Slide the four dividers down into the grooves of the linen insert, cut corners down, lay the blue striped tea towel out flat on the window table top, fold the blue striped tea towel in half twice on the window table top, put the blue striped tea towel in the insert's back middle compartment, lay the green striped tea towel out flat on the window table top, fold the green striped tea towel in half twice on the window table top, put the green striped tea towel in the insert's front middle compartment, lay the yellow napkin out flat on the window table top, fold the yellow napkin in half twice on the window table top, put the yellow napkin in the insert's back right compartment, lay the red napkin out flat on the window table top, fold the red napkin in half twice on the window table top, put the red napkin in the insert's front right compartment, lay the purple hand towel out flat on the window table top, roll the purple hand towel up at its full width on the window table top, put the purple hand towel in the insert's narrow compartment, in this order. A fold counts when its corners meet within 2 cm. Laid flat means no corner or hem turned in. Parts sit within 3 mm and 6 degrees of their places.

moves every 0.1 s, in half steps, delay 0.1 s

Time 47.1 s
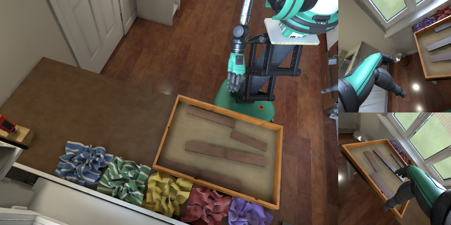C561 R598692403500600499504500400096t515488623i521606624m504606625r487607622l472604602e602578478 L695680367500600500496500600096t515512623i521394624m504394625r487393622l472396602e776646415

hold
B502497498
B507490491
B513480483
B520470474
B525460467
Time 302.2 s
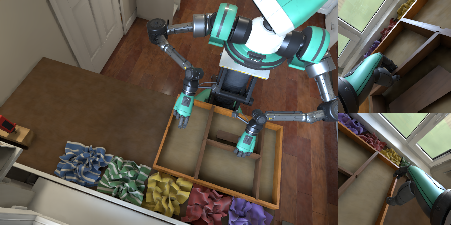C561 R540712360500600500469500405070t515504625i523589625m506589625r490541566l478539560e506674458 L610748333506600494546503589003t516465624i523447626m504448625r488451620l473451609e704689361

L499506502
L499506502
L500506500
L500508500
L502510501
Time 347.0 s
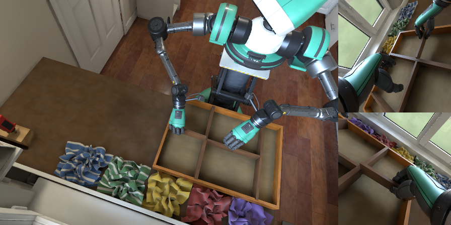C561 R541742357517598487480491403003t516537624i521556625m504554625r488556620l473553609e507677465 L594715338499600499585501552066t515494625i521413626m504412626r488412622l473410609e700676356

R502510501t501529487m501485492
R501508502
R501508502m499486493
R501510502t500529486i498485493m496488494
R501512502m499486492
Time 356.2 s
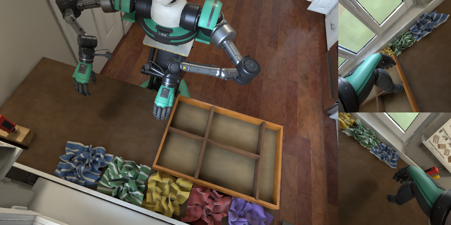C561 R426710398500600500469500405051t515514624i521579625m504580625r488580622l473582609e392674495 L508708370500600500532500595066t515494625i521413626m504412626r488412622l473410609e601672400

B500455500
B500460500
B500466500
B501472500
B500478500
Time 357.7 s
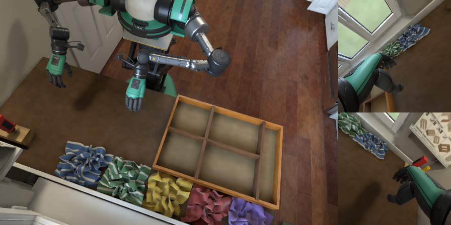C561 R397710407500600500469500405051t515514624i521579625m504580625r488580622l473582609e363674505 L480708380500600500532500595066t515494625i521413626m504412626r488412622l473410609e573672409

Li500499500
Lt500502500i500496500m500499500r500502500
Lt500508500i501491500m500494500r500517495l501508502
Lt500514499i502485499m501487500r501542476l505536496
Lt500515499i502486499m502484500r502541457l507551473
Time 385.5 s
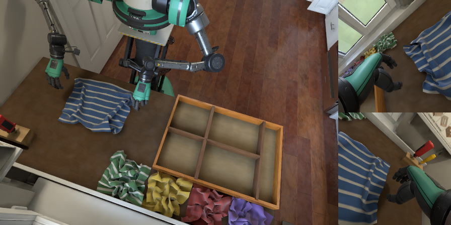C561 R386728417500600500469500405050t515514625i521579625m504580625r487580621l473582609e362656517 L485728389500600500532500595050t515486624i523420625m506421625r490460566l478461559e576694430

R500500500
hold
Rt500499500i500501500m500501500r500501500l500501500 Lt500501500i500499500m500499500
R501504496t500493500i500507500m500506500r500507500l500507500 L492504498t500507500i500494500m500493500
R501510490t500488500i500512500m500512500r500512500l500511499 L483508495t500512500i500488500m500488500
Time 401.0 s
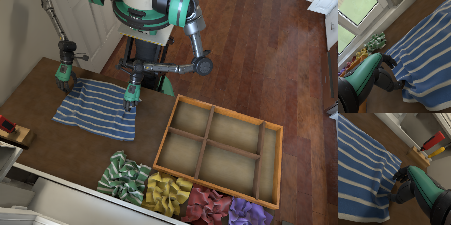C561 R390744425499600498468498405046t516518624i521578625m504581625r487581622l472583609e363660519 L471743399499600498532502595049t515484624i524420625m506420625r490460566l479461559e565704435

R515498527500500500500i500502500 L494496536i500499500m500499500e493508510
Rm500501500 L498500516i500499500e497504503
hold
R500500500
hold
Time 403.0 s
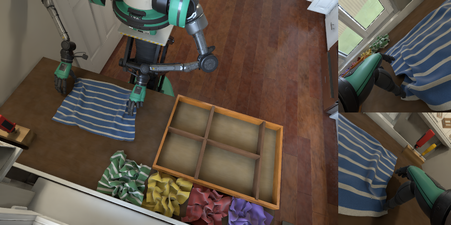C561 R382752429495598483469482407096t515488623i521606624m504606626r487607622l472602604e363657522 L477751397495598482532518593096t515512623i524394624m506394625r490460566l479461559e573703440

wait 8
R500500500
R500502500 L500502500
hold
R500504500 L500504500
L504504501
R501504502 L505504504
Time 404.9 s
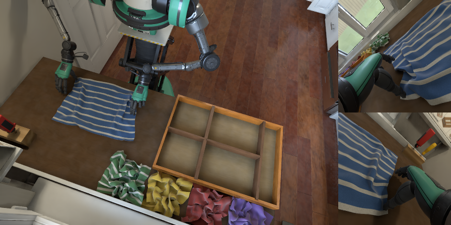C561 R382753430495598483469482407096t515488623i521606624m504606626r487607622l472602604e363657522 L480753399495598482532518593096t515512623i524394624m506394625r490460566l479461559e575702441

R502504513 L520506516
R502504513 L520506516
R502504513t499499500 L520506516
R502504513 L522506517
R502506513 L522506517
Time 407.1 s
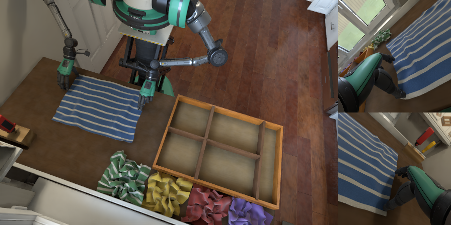C561 R383754437495598483469483407096t515486622i521606624m504606626r487607622l472602603e363653523 L489753407495598483531517593096t515512622i524394624m506394625r490460566l479461559e585696445

hold
hold
R498492499t502502501 L501494498
R499476498 L501476496498500499500
R498458485500500500500t501501500 L502458484500500500500t500500501
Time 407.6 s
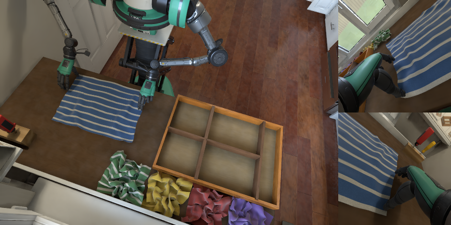C561 R383753437495599484469483407096t515488623i521606624m504606626r487607622l472603603e363652523 L489753407495599484532517593096t515509623i524394624m506394625r490460566l479461559e585696445

R498446470504500499500t499500500 L506448464504500499500t501503501
R491446458509500498500t499499500 L506448443507500498500t501503500
R489454451509500498500 L505452431509500496500t501502499
R486458446509500498500 L504456426511500497500
R487458444511500497500 L504458426511500497500e491476458
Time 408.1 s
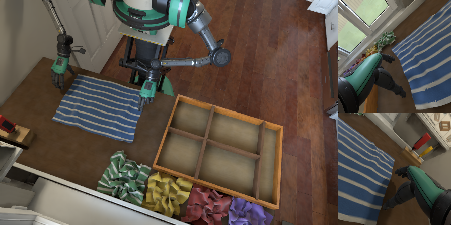C561 R382741429496599488469487406096t515488623i521606624m504607626r487607622l472603603e362648522 L491741397497599488532513594096t515512623i524394624m506394625r490460566l479461559e585692439

R489458445511500497500 L506458427511500497500
R488456447511500497500 L506458427509500496500
R490462454509500496500 L505464437509500496500
R493470465507498498500 L503470451507500498500
R495484480 L502482471
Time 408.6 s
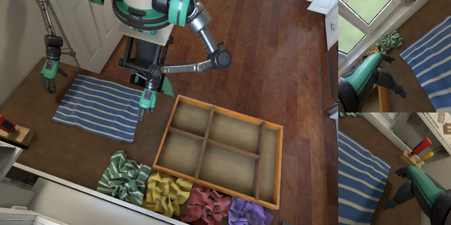C561 R379731416499600498468497405096t515488623i521606624m504607626r487607622l472603603e362656518 L492731379500600497532503595096t515512623i524394624m506394625r490460566l479461559e582688429

L501492490
L501496498500500500500
R502500501
L500500500
hold
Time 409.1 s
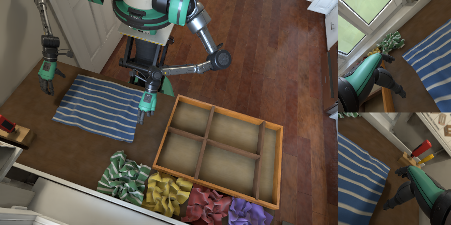C561 R378729413499600499469499405096t515488623i521606624m504607626r487607622l472603603e362659517 L492728375500600499532501595096t515512623i524394624m506394625r490460566l479461559e581687427

hold
hold
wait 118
R496504484t500509501i500491501m500495499r500495500l500495502 L491506489t500492502i500508501m500505500
R493510467t500515501i500485501m500489499r500489500l500491504 L477514477t500486502i500514501m500510500
R490520447t499515501i500486501m500488500r500489500l500489505 L465520463t500487502i500514501m500512500
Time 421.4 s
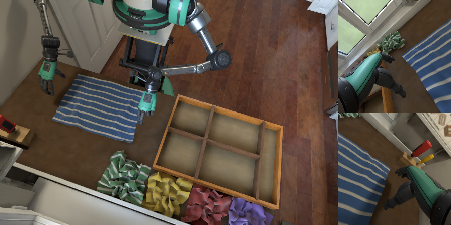C561 R378729411499600499469499405092t516494624i521599625m504603625r487604622l473598605e363663514 L491729374500600499532501595094t515508624i524400625m506397625r490460566l479461559e579688427

R489526437t499512500i500488500m500487501r500489499l500489502 L457524453498500499500t500492500i500512500m500512500
R489528430498502501500t500512500i500488500m500487501r500489500l500488501 L456526448i500512500m500512500
R487528428t500513500i500489500m500488500r500488500l500489500 L456528448498500501500t499498498i500511500m500512500
R489528428t500511500i500488500m500488500r500488500l500490500 L458526449t499492500i500512500m500512500
R489528430498500501500t500510500i500493500m500488500r500488500l500496500 L456526450496500501500t500488500i500511500m500512500
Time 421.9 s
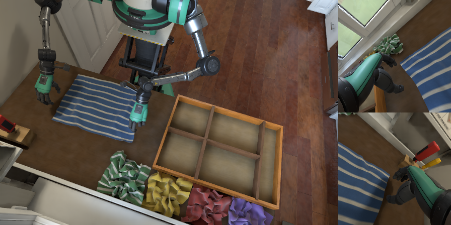C561 R375736396499600499468498405054t515513625i521580626m504584626r487586622l473580609e367676504 L481735363500600499532501595064t515496624i524419625m506415625r490460566l479461559e567693422

R488534434t500502500i500494500m500494500r500489500l500496500 L459534453t500489500i500505500m500511500e449506481
R487540444t500502500m500494500r500495500 L464542459t500490500i500503500m500505500
R493540467m500498500r500496500 L479540473t500499500i500503500
R497534489t501510498i500495499m500496499 L493534490t501489498i499508498m500506498r500500499l500500499
R500520500t500501500i500499500m500499500 L502520501t500497500i500501500m500501500r500500501l500501500
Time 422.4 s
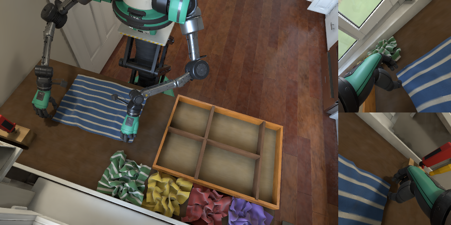C561 R372745381499600498468498405035t515521625i521571626m504572626r487572622l473573609e374685490 L472744352500600498532502595038t515482625i524429626m506428625r490460566l479461559e555695418

Rt500499500m500499500 Lt500494500i500501500m500503500r500500501
Rt500497501 Lt500500501i500496501m500498501l500500501
Ri500501500
R499502502 L500502500
R499512502 L504512499
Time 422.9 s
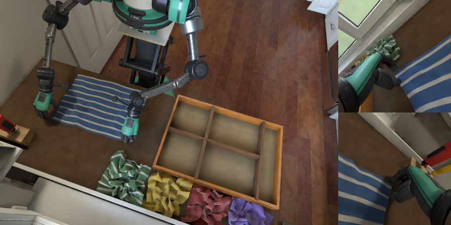C561 R372748381499600498468497405032t515523625i521570626m504570625r487571622l473573609e374686490 L472747352500600497532503595031t515476625i523430625m506430625r490460566l479461560e555696419

R499522502 L507522498
R499520502 L507520498
hold
hold
hold
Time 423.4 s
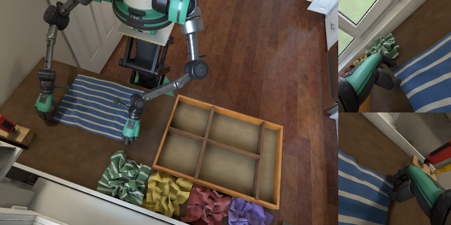C561 R372751381499600498468497405032t515523625i521570625m504570625r487571622l473573609e375687489 L473751351500600497532503595031t515476625i523430626m506430625r490460566l479461560e555696420

R500504500 L500504500
R500512500 L500510500
R500516500 L500516500
R498514499 L502514501
hold
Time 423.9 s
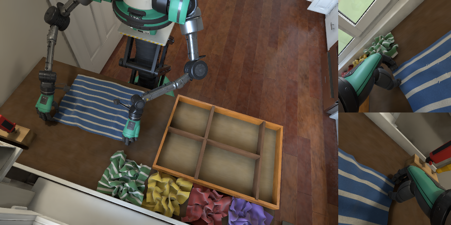C561 R372754381499600498468497405032t515523625i521570625m504570625r487571622l473573609e376688489 L473753351500600497532503595031t515476625i523430626m506430625r490460566l479461560e554697420

hold
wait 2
R500500500 L500500500
R500502500 L500502500
R502506501 L500506500
R502506501 L500506500
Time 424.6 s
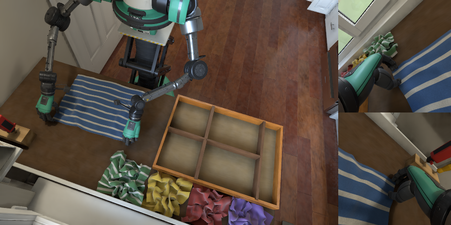C561 R372755381499600498468497405032t515523625i521570625m504570625r487571622l473573609e376688489 L473754351500600497532503595031t515476625i523430626m506430625r490460566l479461560e554697421

R500506500 L500506500
L500504500
R499504502
hold
Lt500501500
Rt500504500i500497500m500497500r500497500l500498500 Lt500496500i500503500m500503500
Rt500506500i500495500m500495500r500495500l500496500 L500504500t500494500i500505500m500505500
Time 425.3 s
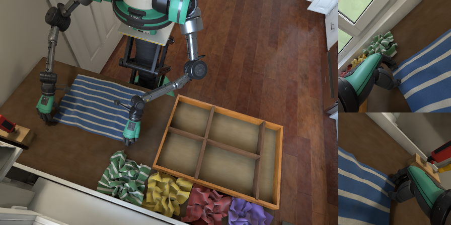C561 R372755381499600498468497405032t515523625i521570625m504570625r487571622l473573609e376689489 L473755351500600497532503595031t515476625i523430626m506430625r490460566l479461560e554697421

R500506500i500495500m500495500r500495500l500496500 Li500506500m500505500
Rt500506500i500495500m500495500r500495500l500495500 L500506500t500494500i500506500m500505500
Rt500505500i500495500m500495500r500495500l500495500 Lt500495500i500506500m500505500
R498508499t500505500i500494500m500495500r500494500l500495500 L501508498t500495500i500506500m500505500
Rt500506500i500494500m500494500r500494500l500495500 L501508498t500494500i500506500m500506500
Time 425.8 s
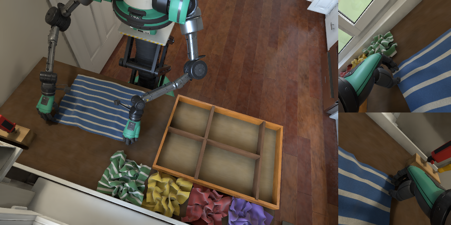C561 R372755381499600498468497405018t515529625i521563626m504563626r487563622l473566609e376689489 L473755352500600497532503595017t515470625i523438626m506437626r490460566l479461560e554697421

Rt500506500i500494500m500494500r500494500l499495500 Lt500493500i500506500m500506500
Rt500507500i500494500m500494500r500494500l499494500 Lt500492499i500506499m500506499
Rt500507500i500494500m500494500r500494500l500494500 L501508498t501491499i500507500m500506500
Rt500507499i500494499m500494499r500494500l500494500 Lt501492499i500506500m500505500
Rt501509499i500493498m500494499r500494500l500494500 Lt501493499i500506499m500505500
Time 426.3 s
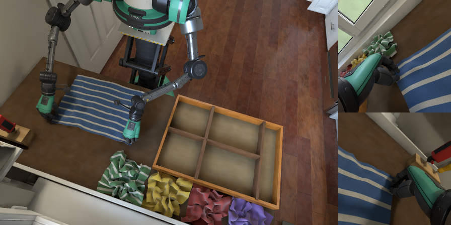C561 R372755381499600497468497405002t514537625i521554626m504553626r487553622l472557610e376689489 L473755351500600497532503595001t514463625i524447626m506447625r490460566l479461560e554697421

R500506500t501508499m500495500l500494500 Lt501492499m500506499
R500506500l500495500 Lm500502499
Rt501505498i499499499m500499499 Lt501495498i499502499m500502498
Rt501509497i499496499m500498499 Lt501491497i498504498m499504498r500500498l500500499
Rt502513495i499493498m501497498 Lt502487495i498507497m499506497r500500497l500500497
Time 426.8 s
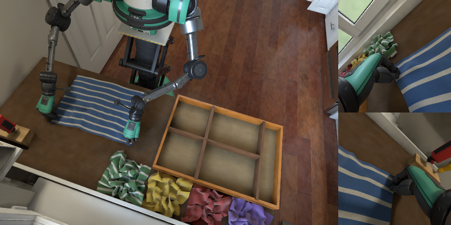C561 R372755381499600497468497405000t514541625i522551625m504548626r487548622l472549610e376689489 L473755351500600497532503595000t514459625i524452625m507450625r490460566l479461560e554697421

Li498506498r500500497l501500497
Lt502488496r500500497
R500506500 Lm500504498r500500497l501499497
Lr500500497
Rt502515495i499492497m500496498 Lt502486495i498507497m499506497r500500497l500500498
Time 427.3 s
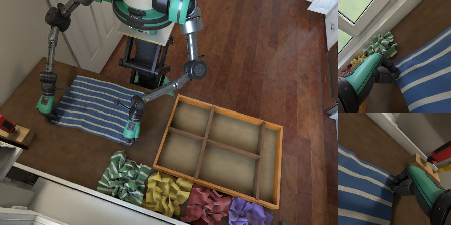C561 R372755381498600497468497405000t514543624i522550626m505548625r487547622l472549610e377689489 L473755351500600497532503595000t514458624i524453625m506452625r490460561l479460555e554697421

Rt503524489i498487494m500494496 Lt503476490i496511495m499510495r500499497l500500498
R500504500t505532483i497482491m500492495 L500504500t505468484i494515493m498514492
R499496502 L499496502t505469484r500499498l500499498
R500484506 L499484504r500499498
R501468511t505527486i497483492 L500468508m498513492
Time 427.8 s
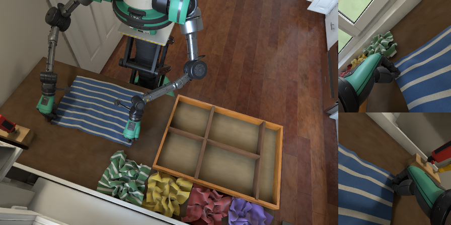C561 R372755381499600498468497405000t513548622i522549625m502547624r487547622l472549610e376689489 L473755352500600497532503595000t515455624i524454624m506453624r490459558l479460553e554697421

R503458518 L502458515t504471484r499499499l500499499
R504456522 L505456520r499499499
R507460525t502493502i499500500m502503501r500503500l500502500 L506458524r500499499
R507462525i500499500l500504500 L505460526t501503501i500496501m501496501r500501503l500501503
R507464525t502496501 L507464527r500501506l501502505
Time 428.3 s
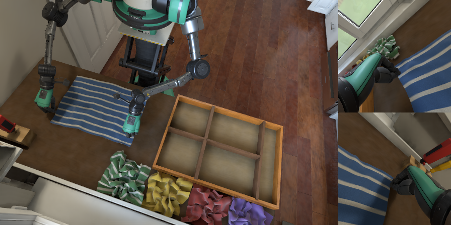C561 R373746386498600497468497405000t513549623i521552626m502548625r487548622l472549610e372685494 L474745355500600497532503595000t514454623i524454624m506453624r490458556l478458551e558696421

R505470520t503511496i499489496m501498499 L504472522t500501500i499498500m500498500r500501507l501502506
R502478513t503514494i499488495m500497498 L504480514t502479491i496510496m499510495r500500503l500501502
R502488507t503511495i499490496m500498498 L502490507t503472487i495514494m498513493r500500498l500499498
Rt502501500i499497499m500501500 L499496502t503475488i496513494m498511493l500500498
Rt502502500i498497499m501500500 Lt501489496i500508497m498505498r500500497l500499498
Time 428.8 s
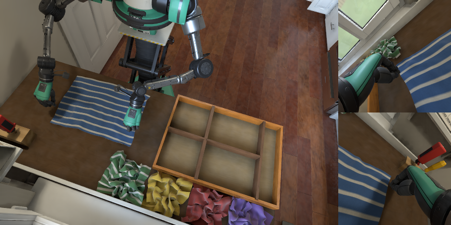C561 R374739390498600497468497405000t514548623i522550625m504549625r487550622l472553610e370681499 L475739360500600497532503595000t515454624i522449626m508451625r490459562l479460556e561695421

Rt502505499i498495498 Lt500493497i501506498m498502499r500499499
Rt502509497i499492497m500498499 Lt500492497l501500500
Rt502508497i499493497 Lt501487495i497508497m499505497r500500501l501500501
Rt502503498i499495498m500499499 Lt502483493i497510496m499507496r500501500
Rt502497501i499499499m500501500 Lr500500499l500500499
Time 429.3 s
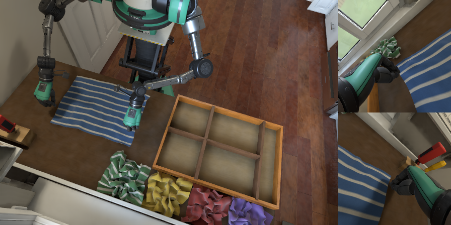C561 R374739390499600498468497405000t513547623i522551626m504549625r487550622l472553610e370681499 L475739360500600497532503595000t515454624i524449626m506451625r490459560l479460555e561695421

Rt502504498i499495498m500500499 Lt502485493l500500499
Rt503512496i499492497m500498499
Rt503513495i499491496 Lt502485493m500507496
Rt503509497i499493497m501498499 Lt502483492i497511495
Rt502499500i499498499m501501500 Lt502484493
Lt501485493i497510495
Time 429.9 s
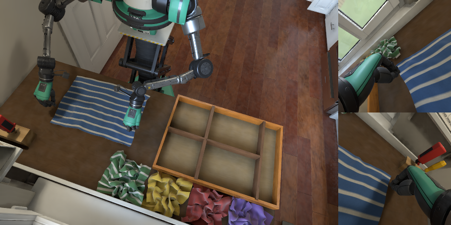C561 R374739390499600498468497405000t513546623i522550625m504549625r487550622l472553610e370681499 L475739360500600497532503595000t516453623i524449626m507452624r490458559l479460554e561695421

Rt502504499i499497499m500499500 Lt501484493i497511496
Rt503513495i499492496m500497498 Lt502482491i497512495m498508495
Lt501483492i497511495l500500499
Rt502504499i499496498m500499499 Li496511495
Rt502505498i498496498 Lt504475486i495514493m500511493r500499499l500499499
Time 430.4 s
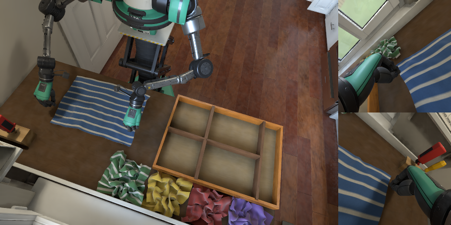C561 R374739390499600498468497405000t513547623i522550625m504549625r487550622l472553610e370681499 L475739360500600497532503595000t515452623i525450625m504453623r490458559l479460553e561695421

Rt502504499 Lt504474486i495515493m501512493r500499498l500499499
Rt503506498 Lr500499498l500499499
Rt504513495i499492496m501497498 Lt503477488m499511494
Lm500510494l500500499
Lt503479489i499517493m500509495
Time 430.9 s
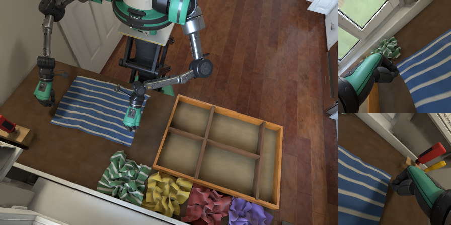C561 R374739390499600498468497405000t513547623i521550625m504549625r487550622l472553610e370681499 L475739360500600497532503595000t516452623i520446626m506453624r490457557l478458552e561695421

Lt502481491i500516493m499507495
Lt503480490i500517493m500508495l501500501
Lt505475487i497518492m501510494
Lt504479488i494513494l501500500
Lt503487492i495508496m500504498r500500499l500500499
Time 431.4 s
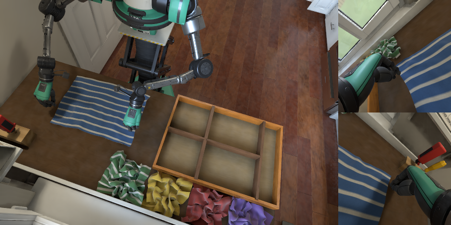C561 R374739390499600498468497405000t513547623i521550625m504550625r487550622l472553610e370681499 L475739360500600497532503595000t515442618i525455623m505459620r490457557l479459552e561695421

Lt502493496i496505497m500501499
Lt501496498i496505498m500500501r499500500l500500501
Lt502492496i497508496m500501500r500500501
Lt502489494i496510496m500502499r500500501
Lt502494497i497507497m500499500
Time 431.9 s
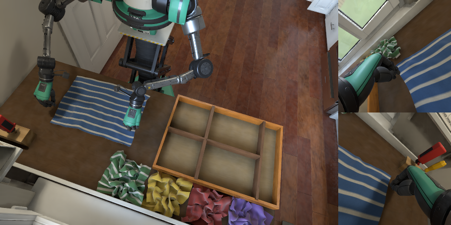C561 R374739390499600498468497405000t513547623i521550625m504550625r487550622l472553610e370681499 L475739360500600497532503595000t516443619i523453624m505460620r490457557l478459552e561695421

Lt502495497i498507497m500498501
Lt502494497i498508496m500499501
Lt503490494i497510495m500501500
R500500500t504512495i499495498r500501500l500501500 L500500500t503489494
R499504498t503500500i500504501m500507501r500509501l498509502 L499504498t502503500i501498500m501490504r500501502l501500501
R500508494t502478503i501523503m500519502r499524502l498523502 L497508495t501530506i503477503m501474506r500502504l501501504
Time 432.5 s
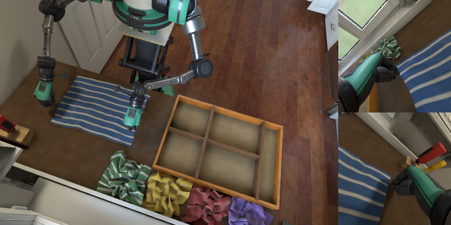C561 R374739390499600498468497405000t513547623i521551626m504550625r487551622l472554610e370681499 L475739360500600497532503595000t514443619i521453624m505460619r490457558l478459552e561695421

R501514488t502464502i501532500m499535500r499533500l499528500 L496514491t500545507i503460503m501455507r500502507l501502506
R502518486t502470501i500531499m500528500r501523499l502524498 L493518488501500502500t499546508i502463502m501458508r500501505
R504522487t500478499m500516499 L493522488t500544509i501467502r500500504l500501503
R501522488i499508498m501506499r501506499l502507498 L494520490t500522499i499491498m501485500r500500502l500500502
R503522490r500504499 L497522495t500510499
